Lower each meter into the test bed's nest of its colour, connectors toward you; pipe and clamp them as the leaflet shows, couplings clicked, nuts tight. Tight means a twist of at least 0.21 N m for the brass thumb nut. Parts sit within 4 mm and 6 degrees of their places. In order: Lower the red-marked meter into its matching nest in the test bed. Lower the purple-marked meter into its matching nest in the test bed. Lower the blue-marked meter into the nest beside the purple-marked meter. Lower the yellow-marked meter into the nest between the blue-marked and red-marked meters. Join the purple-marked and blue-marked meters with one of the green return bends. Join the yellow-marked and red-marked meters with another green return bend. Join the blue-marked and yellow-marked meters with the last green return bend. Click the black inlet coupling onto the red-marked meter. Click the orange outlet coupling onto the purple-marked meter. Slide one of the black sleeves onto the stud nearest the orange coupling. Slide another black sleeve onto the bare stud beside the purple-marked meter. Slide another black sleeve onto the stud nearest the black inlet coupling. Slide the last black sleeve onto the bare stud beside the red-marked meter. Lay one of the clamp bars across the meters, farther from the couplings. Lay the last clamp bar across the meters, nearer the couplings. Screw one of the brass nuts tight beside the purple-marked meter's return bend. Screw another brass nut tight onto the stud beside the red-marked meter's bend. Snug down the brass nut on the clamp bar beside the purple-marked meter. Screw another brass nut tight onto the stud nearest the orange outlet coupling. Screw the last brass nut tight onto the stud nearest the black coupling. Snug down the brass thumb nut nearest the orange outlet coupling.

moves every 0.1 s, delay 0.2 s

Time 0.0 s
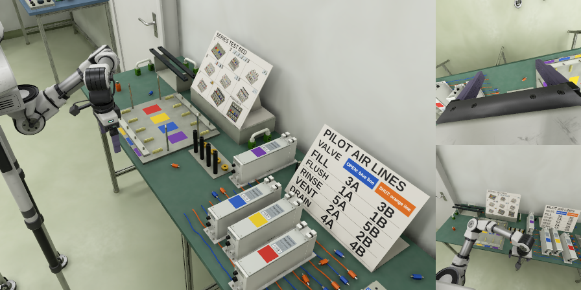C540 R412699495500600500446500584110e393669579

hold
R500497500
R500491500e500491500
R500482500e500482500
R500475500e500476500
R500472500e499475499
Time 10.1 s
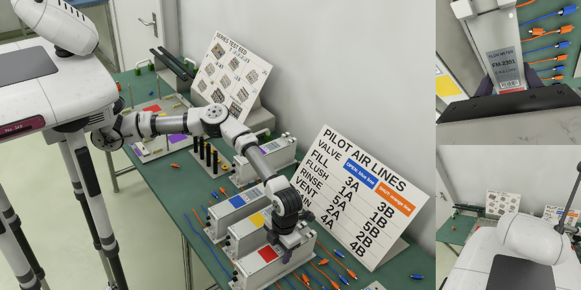C540 R546750422500600501554501416058e499680498

R498429503
R496434507
R491445517
R485453526
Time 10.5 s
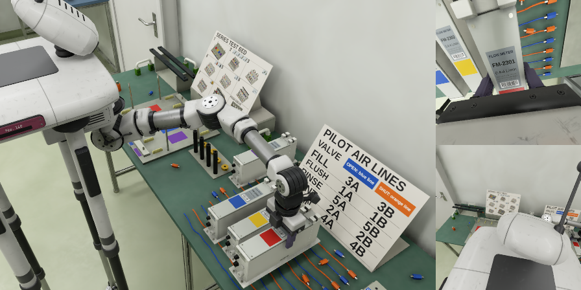C540 R546728422500600500554500416058e497670498

R478464538e493487545
R473473546
R469484554e488497562
R467491557e485504564
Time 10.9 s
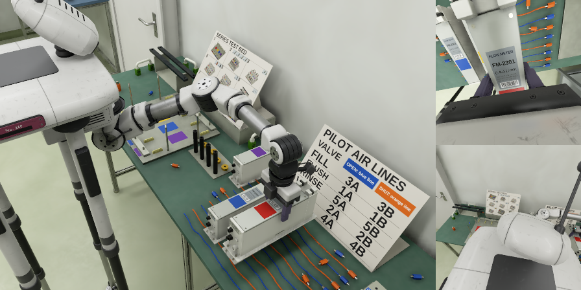C540 R539708435501600500554500416058e493660515

R466495559
R467496559
R466496559
R465496558
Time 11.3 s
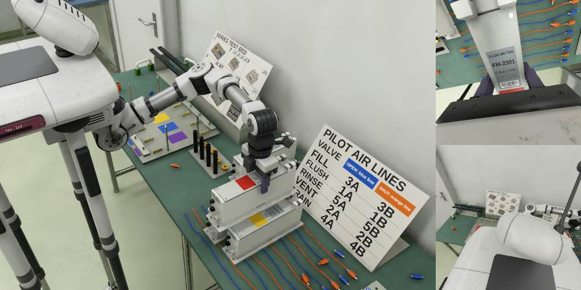C540 R528706455501600500554500416058e487661535

R466497559e461507555
R466497559
R466497559
R466497558e445504545
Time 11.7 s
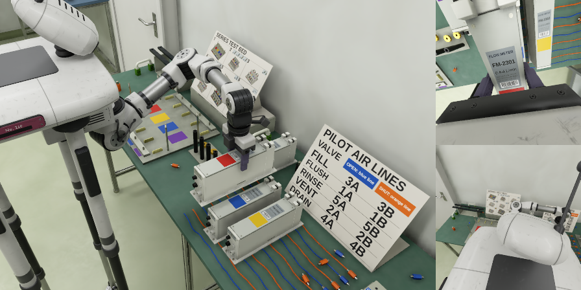C540 R514706479501600500554500416058e473661559

R466497558e441506541
R466497558
R466497559
R467497559e429507526
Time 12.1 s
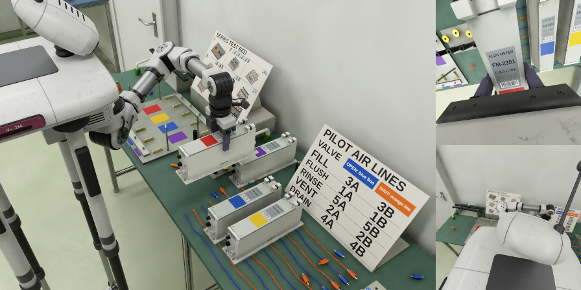C540 R501706503501600501554500416058e451664577

R467497559e424501518
R466496558e423501511
R466496558e423499503
R466496559e423495495
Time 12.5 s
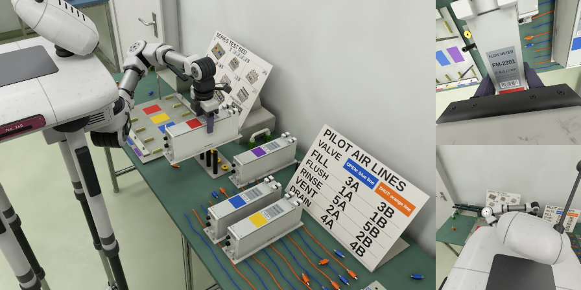C540 R487706527500600501554500416058e423668588

R466497559e429498490
R466497559e435499486
R467497559e443500483
R467496559e449496480
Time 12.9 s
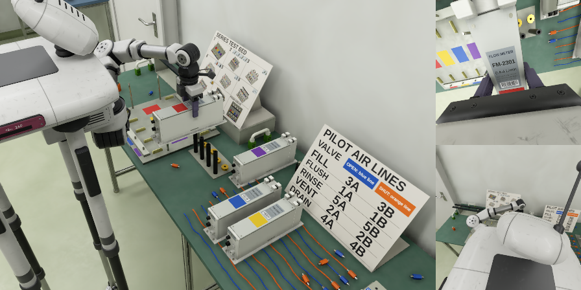C540 R473706551500600500553500416058e393668587

R466496559e456496479
R466496559e464503483
R466497559e470498482
R467497559e476496484
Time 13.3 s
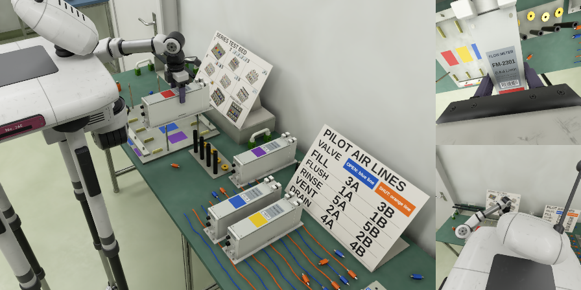C540 R460706575500600500553500415058e371668580

R466496559e482501489
R466497559e488508495
R467501559e492504496
R467506558e496494495
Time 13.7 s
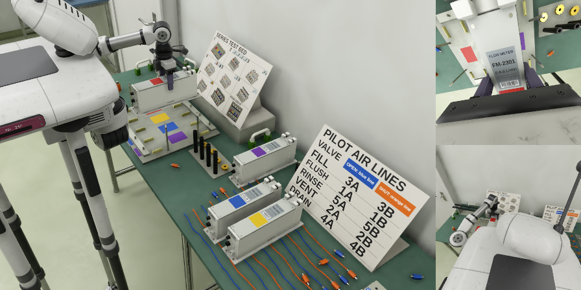C540 R444706602500600500553500415058e360670574

R469511555e498496497
R471516551
R475525544500500500500
R479532537
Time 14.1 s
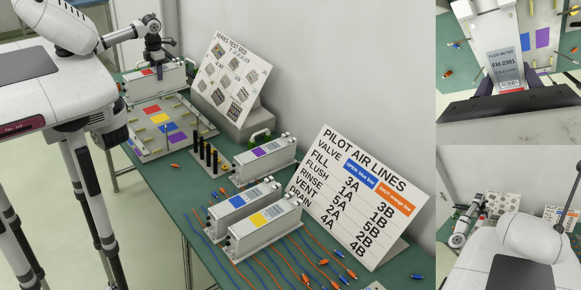C540 R433710622500600500554500416058e359669573

R484539528
R489542521
R493539512
R497532506
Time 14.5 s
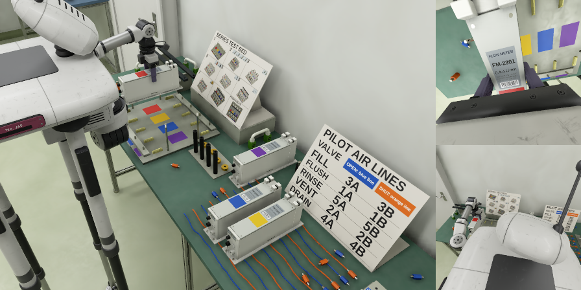C540 R424723638500600500554500416058e359677575

R499521502
R500512501
R501503500
hold
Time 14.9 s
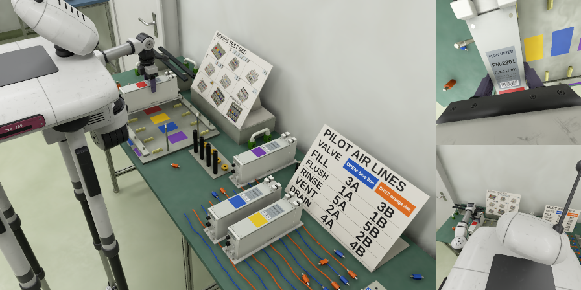C540 R422739642500600500554500416058e359684577

hold
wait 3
R499495499
hold
hold
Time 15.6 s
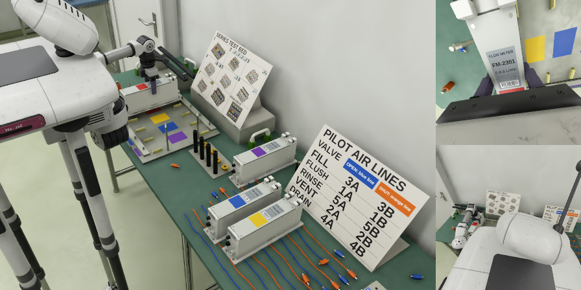C540 R422740642500600500554500416058e359685577

hold
R500502500
R501508500501500500500
R501511499
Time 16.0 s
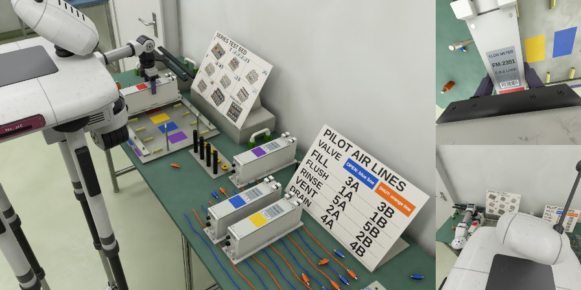C540 R422740642500600500554500416058e359685577

R500509499
R499506499
R500504499
hold
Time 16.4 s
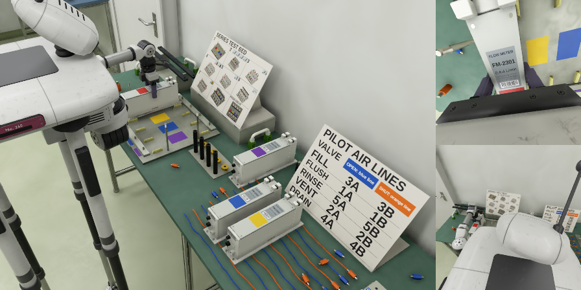C540 R422746642500600501554500416058e358687577

R500498499
hold
hold
R500496500
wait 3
R500496499500500500500
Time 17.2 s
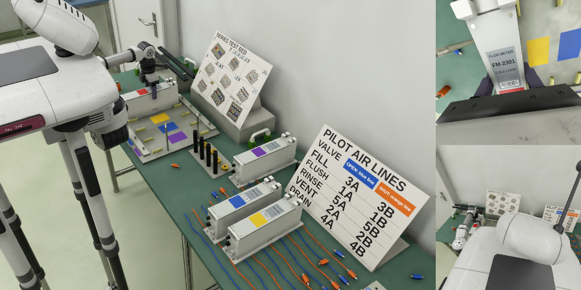C540 R422747642501600500554500416058e358688577

hold
hold
hold
R500499500500500500514
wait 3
R499499500
R499489500
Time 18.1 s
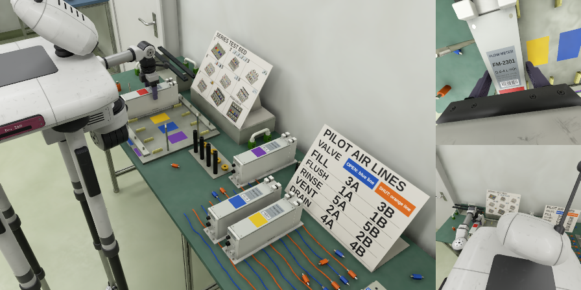C540 R422747642501600501554500416072e358688577

R500478499
R504468498
R510467495
R524475488
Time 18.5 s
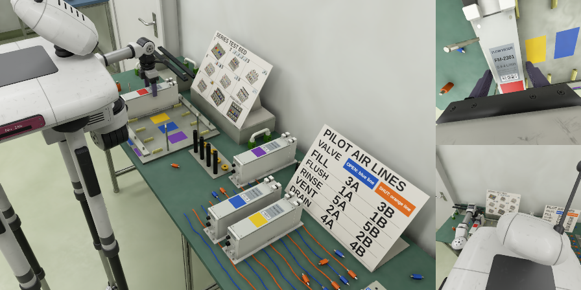C540 R422741642501600500554500416072e358686577

R538486481
R551494474
R556497470
R558499468
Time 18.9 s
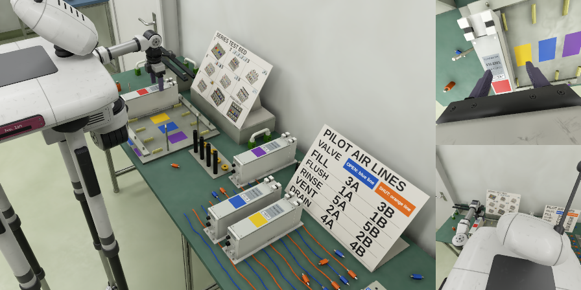C540 R433732636501600501554500416072e362680578

R557499467
R557499466
R556499464
R555499463
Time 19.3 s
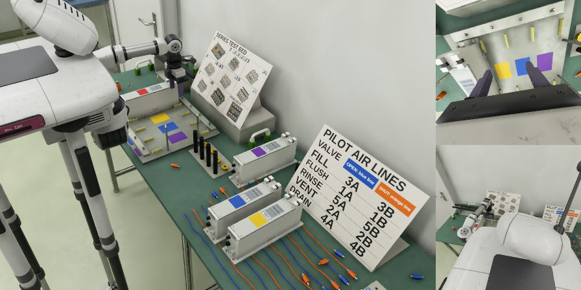C540 R457731623500600501554500416072e373678584

R554499462
R554498461500501500500
R553499460
R552499459e546500506
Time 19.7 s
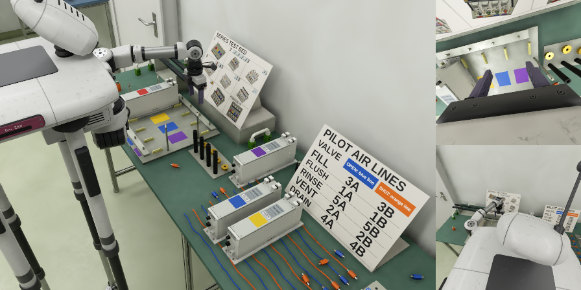C540 R482731605500600501553500415072e393675589

R551499458
R550499457
R549499456
R548499455
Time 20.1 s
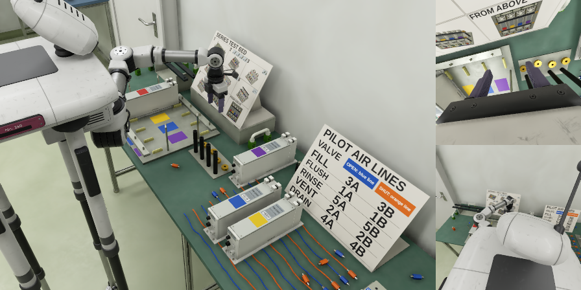C540 R501730590500600501553501415072e408675591

R548498454
R547498452
R545499452
R544499451
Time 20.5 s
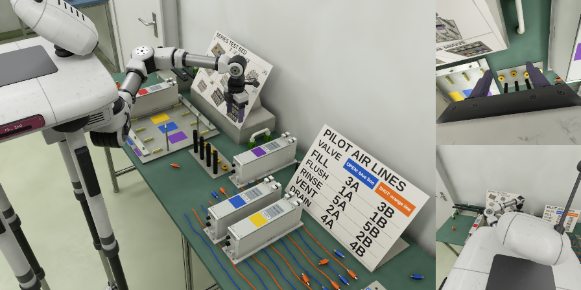C540 R521730571500600501553501415072e429673589

R543499451500501500500
R541499451
R537502454
R528509465
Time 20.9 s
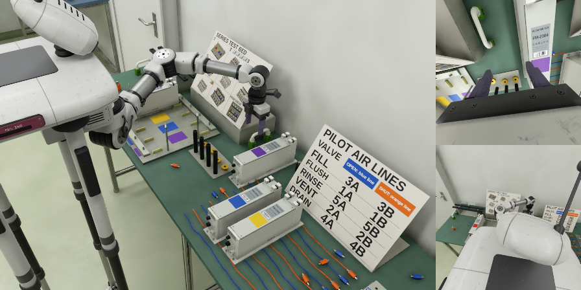C540 R539729551499600500553501415072e451673581

R518515478
R508515490
R503512496
hold
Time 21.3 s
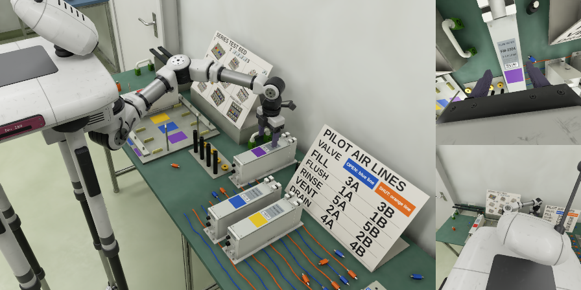C540 R549734538499600501552501415072e465675572

R500503500
hold
R500500500
hold
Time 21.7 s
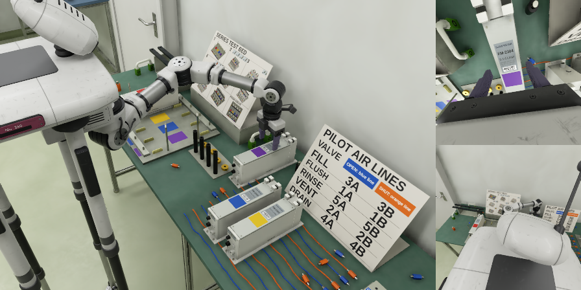C540 R549736538500600500552501415072e466676572

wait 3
R501507500500500500508
R501515500
R501520500
R500521500
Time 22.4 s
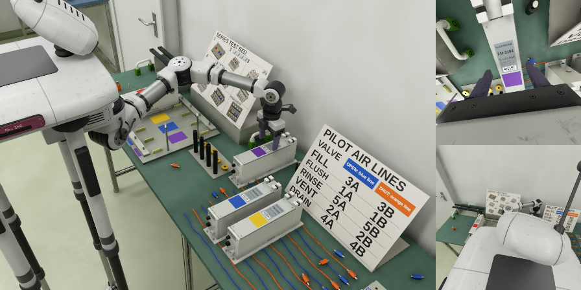C540 R550737538500600500552501415072e466676572

R500521499
R500520500
R500516500
R500512500
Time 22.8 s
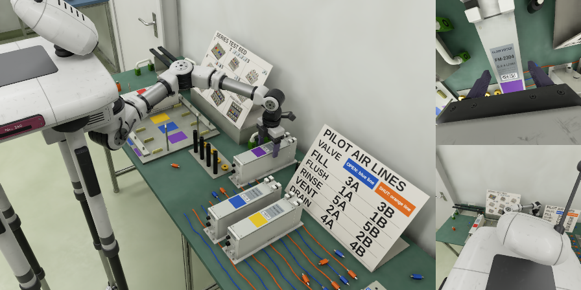C540 R550746537500600500552501415080e467682572

hold
R500502500
hold
hold
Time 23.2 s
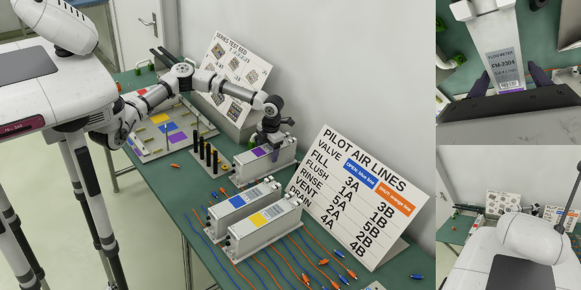C540 R550750537500600500552501415080e467683572

hold
R500499500500500500460
R500499500500500500460
R500500500500500500460
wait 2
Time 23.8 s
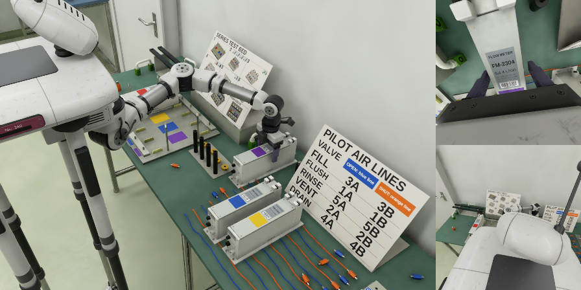C540 R550750537500600500552501415080e467683572

R500500500500500500460
R500500500499500500490
R500500500500500500490
R500498500500500500490
R500487500
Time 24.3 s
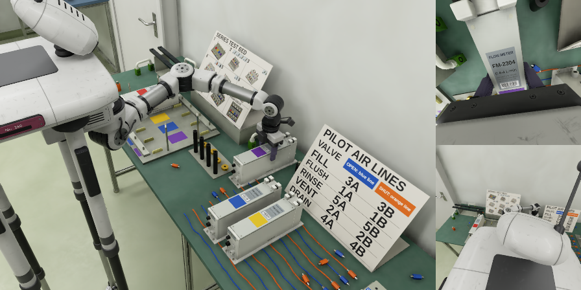C540 R550750537500600500553500415058e467683572

R500472500
R500450500500500499500
R499433500
R494429501e492471498
R486436501e487474501
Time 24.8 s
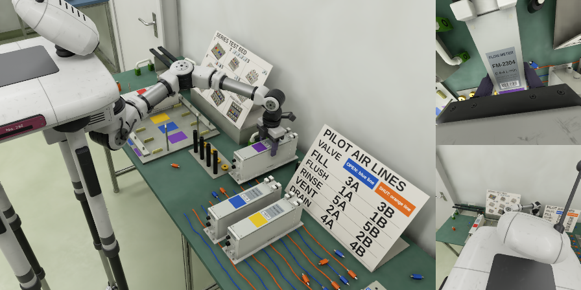C540 R550742538499600500552500415058e466679572

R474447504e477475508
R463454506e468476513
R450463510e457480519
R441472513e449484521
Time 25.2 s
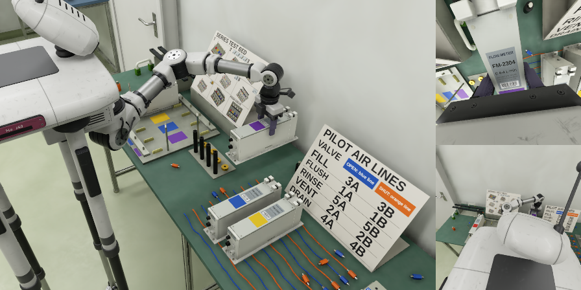C540 R544717538500600500552500415058e461668573

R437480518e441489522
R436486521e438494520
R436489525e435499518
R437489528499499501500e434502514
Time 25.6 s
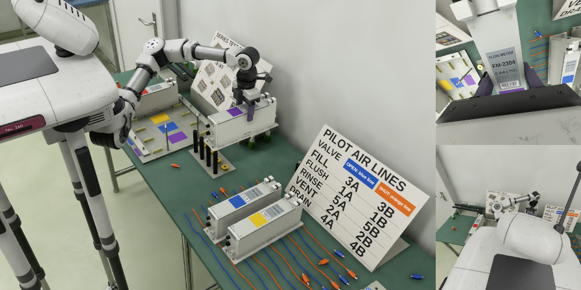C540 R522706544501600500552500415058e440661581

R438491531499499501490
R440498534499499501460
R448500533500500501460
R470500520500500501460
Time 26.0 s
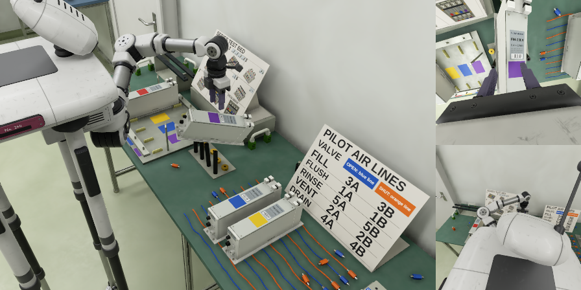C540 R497701555501600500553500415048e413662587

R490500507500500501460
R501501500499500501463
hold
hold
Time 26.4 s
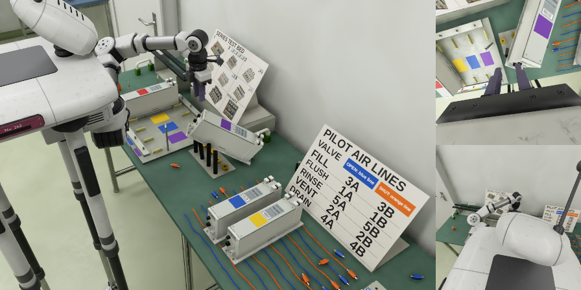C540 R483701563501600500553500415022e398665587

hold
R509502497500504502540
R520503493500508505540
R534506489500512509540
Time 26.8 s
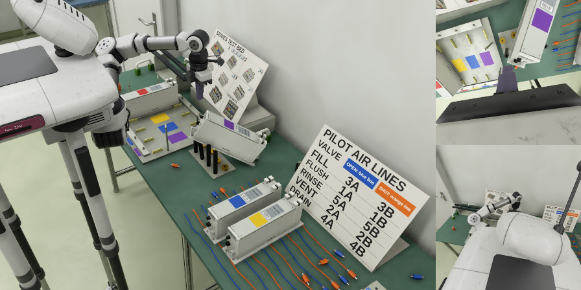C540 R483701563500600499553499415000e398665587

R544508486499516512540
R550509484498519514540
R552509483498520514540
R551512483497519514540e575501477
